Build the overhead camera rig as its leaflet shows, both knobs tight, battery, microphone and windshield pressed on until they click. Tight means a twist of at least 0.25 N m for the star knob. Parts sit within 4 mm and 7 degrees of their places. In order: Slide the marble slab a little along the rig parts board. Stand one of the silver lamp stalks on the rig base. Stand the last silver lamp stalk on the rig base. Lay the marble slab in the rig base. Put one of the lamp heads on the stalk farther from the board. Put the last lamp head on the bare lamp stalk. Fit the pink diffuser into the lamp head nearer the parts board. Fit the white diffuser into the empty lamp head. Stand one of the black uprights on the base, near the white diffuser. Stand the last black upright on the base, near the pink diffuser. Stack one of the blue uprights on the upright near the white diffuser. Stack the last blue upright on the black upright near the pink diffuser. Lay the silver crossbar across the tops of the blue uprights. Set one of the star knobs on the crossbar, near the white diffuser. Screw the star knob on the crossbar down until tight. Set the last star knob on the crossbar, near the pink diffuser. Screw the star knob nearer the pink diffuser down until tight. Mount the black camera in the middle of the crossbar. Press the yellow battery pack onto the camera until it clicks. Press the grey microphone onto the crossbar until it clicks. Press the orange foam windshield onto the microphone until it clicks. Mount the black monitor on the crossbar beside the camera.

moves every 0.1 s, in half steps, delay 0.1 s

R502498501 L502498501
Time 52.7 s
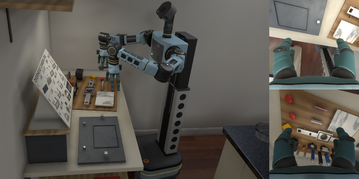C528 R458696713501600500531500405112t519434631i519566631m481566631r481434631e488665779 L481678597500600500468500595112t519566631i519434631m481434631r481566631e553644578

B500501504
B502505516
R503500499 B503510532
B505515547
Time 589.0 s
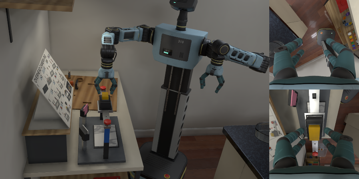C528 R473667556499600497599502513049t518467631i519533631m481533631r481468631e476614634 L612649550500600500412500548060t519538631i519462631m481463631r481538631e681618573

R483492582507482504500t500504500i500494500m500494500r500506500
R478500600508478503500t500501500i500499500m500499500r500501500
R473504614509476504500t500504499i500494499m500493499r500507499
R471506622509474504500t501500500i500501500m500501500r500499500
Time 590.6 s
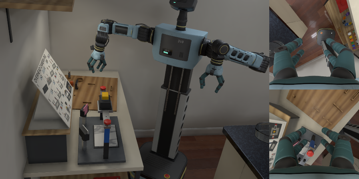C528 R451669631484598509577506563039t518472631i519527631m481528631r481472631e464618700 L611649550500600500412500548060t519538631i519462631m481463631r481538631e681618572

R451516619509478504500e554518590
R451514619509480504500r500501500
R451514616508480505500
R452516617508478505500e563516572
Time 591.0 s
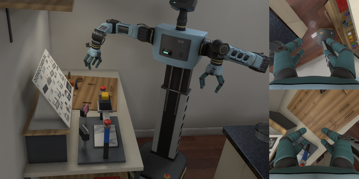C528 R442672650481598511568505573039t518473631i519527631m481528631r481472631e472621716 L611649550500600500412500548060t519538631i519462631m481463631r481538631e681618572

R452516617508478505500
R452516617508478505500t500501500i500498500m500499500r500501500
R451516616508478505500i500499500
R450516618508478505500e560506544
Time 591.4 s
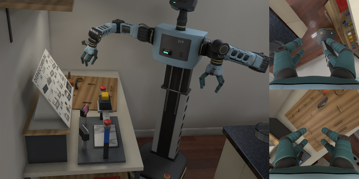C528 R435675667477597512559504580038t518473631i519527631m481528631r481473631e483623728 L611649550500600500412500548060t519538631i519462631m481463631r481538631e681618572

R451514619507480507500 Le500498500
R452514617507480507500
R456514612506480506500
R459512602507482504500
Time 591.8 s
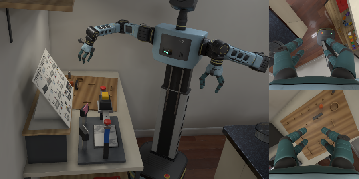C528 R424678689472595513547502588037t518474631i519527631m481527631r481474631e493624736 L611649550500600500412500548060t519538631i519462631m481463631r481538631e681618572

R466510588507484504500
R473508571505488503500
R481504552504490505500
R486504536502494504500
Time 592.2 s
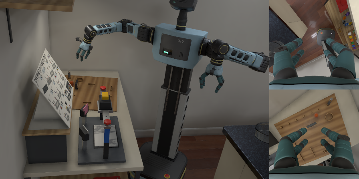C528 R418680703470594513539500592037t518474631i519527631m481527631r481474631e498623739 L611649550500600500412500548060t519538631i519462631m481463631r481538631e681618572

R494502520
hold
R501498503
hold
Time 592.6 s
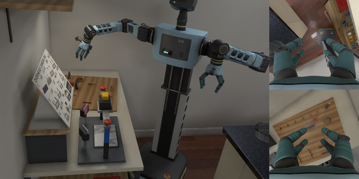C528 R417680707468594513537500593037t518474631i519527631m481527631r481474631e499623740 L611649550500600500412500548060t519538631i519462631m481463631r481538631e681618572

hold
hold
hold
R504500498
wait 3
R502498501
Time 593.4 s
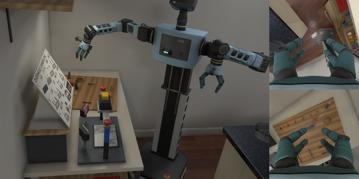C528 R417680706468594513537500593037t518474631i519527631m481527631r481474631e499623740 L611649550500600500412500548060t519538631i519462631m481463631r481538631e681618572

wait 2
R502502501 L502504501
R502512501e500518500 L502514501e500514500
R502528501e500534500 L502530501e500530500
R502546501e500550500 L502546501e500548500
R502560501e500556500 L502558501e502556501
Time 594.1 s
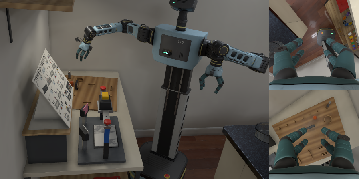C528 R417682706468594513537500593037t518474631i519527631m481527631r481474631e499625740 L611651550500600500412500548060t519538631i519462631m481463631r481538631e681620572

R502568501e500558500 L502568501e503560502
R502562501e500558500 L502564501e502560501
R502558501e500558500 L502560501e500558500
R502556501e500558500 L503556499e500558500
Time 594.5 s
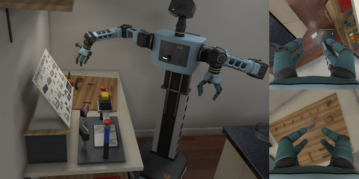C528 R417693706468594513537500593037t518474631i519527631m481527631r481474631e499635740 L611662550500600500412500548060t519538631i519462631m481463631r481538631e681629573

R503558499e500558500 L503558499e500558500
R503556499e500558500 L502558501e500558500
R502556501e500556500 L502556501e500558500
R502548501e500556500 L503550502e498556499
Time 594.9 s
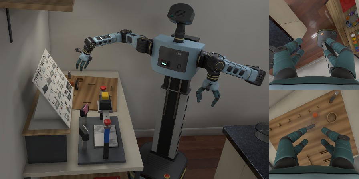C528 R417703706468594513537500593037t518474631i519527631m481527631r481474631e499645740 L611672550500600500412500548060t519538631i519462631m481463631r481538631e681639573

R502538501e500552500 L503538502e497550498
hold
hold
hold
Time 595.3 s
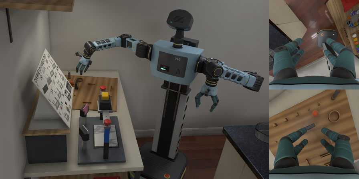C528 R417710706468594513537500593037t518474631i519527631m481527631r481474631e499653740 L611679550500600500412500548060t519538631i519462631m481463631r481538631e681648572

hold
hold
R496504509
R489508521
R480514537
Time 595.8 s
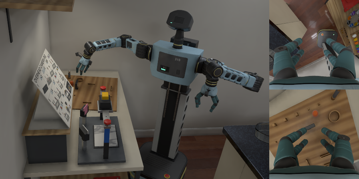C528 R417710707468594513537500593037t518474631i519527631m481527631r481474631e499653740 L611679550500600500412500548060t519538631i519462631m481463631r481538631e681648572

R474518547
R468524556
R464526562e492510495
R462526566
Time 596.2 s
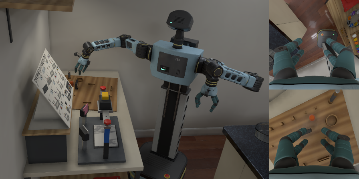C528 R412713713468594513537500593037t518474631i519527631m481527631r481474631e498653739 L612679550500600500412500548060t519538631i519462631m481463631r481538631e681648572

R462526566
R460526565
R460526565e475512486
R460524565
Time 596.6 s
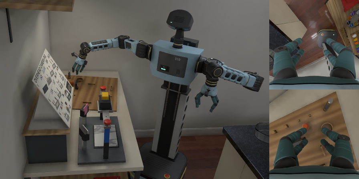C528 R405718724469594513537500593037t518474631i519527631m481527631r481474631e495655737 L611679550500600500412500548060t519538631i519462631m481463631r481538631e681647572

R460524565
R464524562
R466522556
R473518545
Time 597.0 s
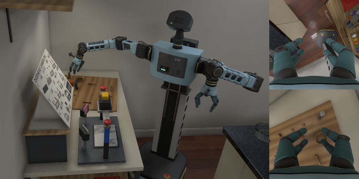C528 R398723735469594512537500593037t518474631i519527631m481527631r481474631e490657734 L611679550500600500412500548060t519538631i519462631m481463631r481538631e681648572

R481510533
R490504520
L503500499
hold
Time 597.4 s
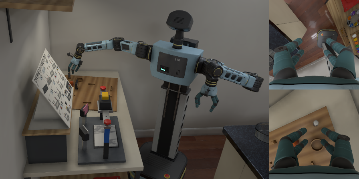C528 R394725741468594513537500593037t518474631i519527631m481527631r481474631e486658731 L611679550500600500412500548060t519538631i519462631m481463631r481538631e681648572

hold
R501508503
R497516505
R494524506
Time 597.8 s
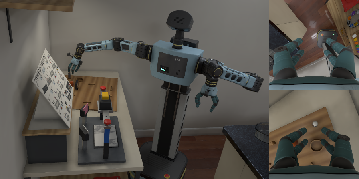C528 R394726742468594513537500593037t518474631i519527631m481527631r481474631e486658731 L611679550500600500412500548060t519538631i519462631m481463631r481538631e680648572

R494526506
R494528506
R494528506
R494528506
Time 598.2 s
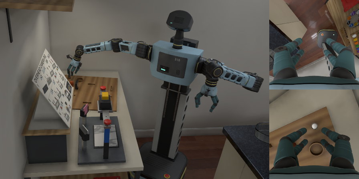C528 R392731743468594513537500593037t518474631i519527631m481527631r481474631e484659729 L611679550500600500412500548060t519538631i519462631m481463631r481538631e680648572

R493526507
R493526507
R494522506
R497514505
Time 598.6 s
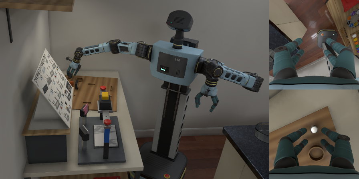C528 R390736744468594513537500593037t518474631i519527631m481527631r481474631e481661725 L611679550500600500412500548060t519538631i519462631m481463631r481538631e681648572

hold
hold
hold
R503498499t500504500i500496500m500495500r500504500
Rt500504499i500494499m500494499r500506499
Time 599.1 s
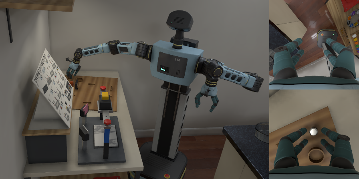C528 R390737744468594513537500593037t518474631i519527631m481527631r481474631e479662724 L611679550500600500412500548060t519538631i519462631m481463631r481538631e680648572

R501498498t500504500i500496500m500496500r500504500
Rt500506499i500491498m500492498r500508498
Rt500504500i500497500m500497500r500503500
Rt500504501i500496501m500496501r500503501
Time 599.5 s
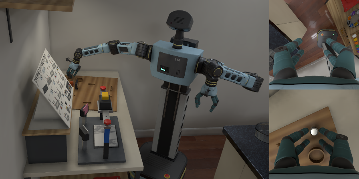C528 R390737744468594513537500593024t518480631i519520630m481520630r481480630e479662724 L611679550500600500412500548060t519538631i519462631m481463631r481538631e680648572

Rt500504500i500497501m500498501r500502501
Rt500504501m500497501r500503501
Rt500505500i500495500m500495500r500504500
Rt500505500i500495500m500495500r500505500
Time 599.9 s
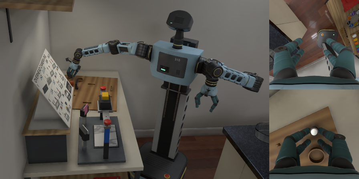C528 R390737744468594513537500593016t518484631i519517631m481517631r481483631e479662724 L611679550500600500412500548060t519538631i519462631m481463631r481538631e680648572

Rt500500499i500500499m500495500r500505500
Ri500500499m500495500r500505500
Rm500495500r500505500
Rm500495500r500505500
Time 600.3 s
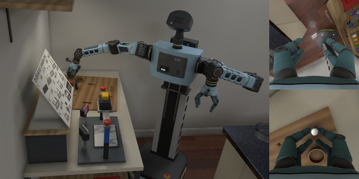C528 R390737744468594513537500593017t518484631i519517631m481511631r481488631e479662724 L611679550500600500412500548060t519538631i519462631m481463631r481538631e680648572

Rm500495500r500505500
Rt500499500m500495500r500505500
Rt500502499i500496499m500496498r500504498
Rt500509497i500485495m500487493r500513493
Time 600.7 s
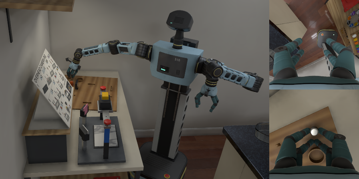C528 R390737744468594513537500593017t518484631i519517631m481507632r481493631e479662724 L611679550500600500412500548060t519538631i519462631m481463631r481538631e680648572

Rt500516494i500477490m500478487r500521487
Rt500516493i500475488m500477486r500523486
hold
hold
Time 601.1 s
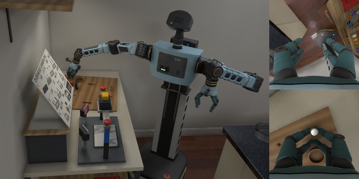C528 R390737744468594513537500593012t518486630i519514631m481505630r481495630e479662724 L611679550500600500412500548060t519538631i519462631m481463631r481538631e680648572

R502490501
R502480501e505500503
R502474501
R503470499
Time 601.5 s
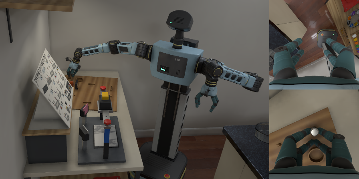C528 R390736744468594513537500593012t518486630i519514631m481505630r481495630e479662724 L611679550500600500412500548060t519538631i519462631m481463631r481538631e681648572

R503470499
R504466498
R506458499
R508448495500498500500
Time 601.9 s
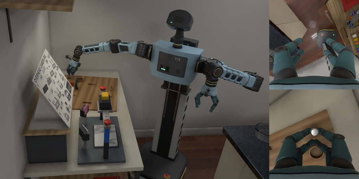C528 R390731744468594513537500593012t518486630i519514631m481505630r481495630e481660725 L611679550500600500412500548060t519538631i519462631m481463631r481538631e681648572

R518434490
R528424483500496500500
R542422475500492500500e553482544
R551424469500490500500
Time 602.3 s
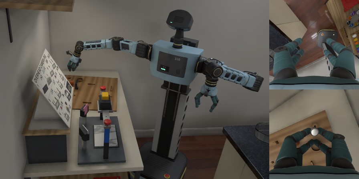C528 R393720742468594513536500593012t518486630i519514631m481505630r481495630e485657730 L611679550500600500412500548060t519538631i519462631m481463631r481538631e681648572

R552434467500490500500
R547446468498490499500
R537460476498492499500
R528472483498494499500
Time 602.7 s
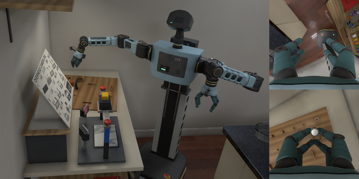C528 R401709736467594511530500595012t518486630i519514631m481505630r481495630e494654737 L611679550500600500412500548060t519538631i519462631m481463631r481538631e681648572

R518484490
hold
hold
hold
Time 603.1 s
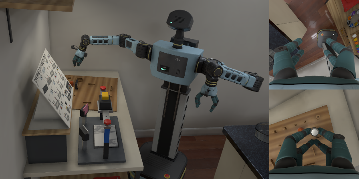C528 R403706735467594510528500596012t518487630i519514631m481505630r481495630e498653739 L611679550500600500412500548060t519538631i519462631m481463631r481538631e681648572

B501501500
B508506500
B520515500
B531523500
B536527500
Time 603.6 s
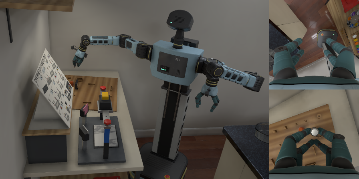C528 R404707732467594509528501596012t518487630i519514631m481505630r481495630e498653735 L612678548500600499412500548060t519538631i519462631m481463631r481538631e681648568

B534525500
B524518500
hold
hold
